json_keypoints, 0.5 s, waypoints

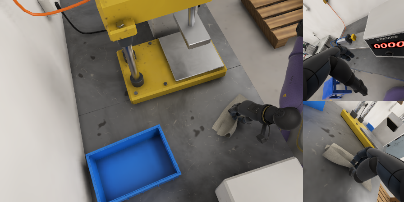R 202 -386 13, -3 -8 -100, -34 -94 8, 0, tips 18 38 100, 26 53 103, 7 53 103. L 353 -41 226, -8 0 -100, -100 0 8, 83, tips 17 11 104, 26 -92 107, 7 -92 107. Camera 618 -421 868, -35 -30 -89, -48 87 -11
{"right": {"points": [205.2, -376.8, 132.4, 205.0, -376.8, 12.0, 198.3, -395.6, 13.6], "thumb": [18.3, 38.0, 99.9], "index": [26.3, 52.9, 102.7], "middle": [7.2, 52.9, 102.7]}, "left": {"points": [362.6, -41.0, 345.4, 302.2, -41.3, 229.7, 404.5, -41.3, 221.8], "thumb": [16.8, 10.8, 104.2], "index": [26.3, -91.8, 106.5], "middle": [7.2, -91.8, 106.5]}}

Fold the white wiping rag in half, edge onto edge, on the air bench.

{"right": {"points": [203.5, -379.5, 131.4, 201.5, -385.0, 11.2, 194.8, -403.7, 13.8], "thumb": [20.9, 58.9, 89.4], "index": [26.3, 31.7, 93.8], "middle": [7.2, 41.7, 100.8]}, "left": {"points": [362.1, -40.9, 345.7, 301.8, -41.1, 229.9, 404.1, -41.1, 222.1]}}
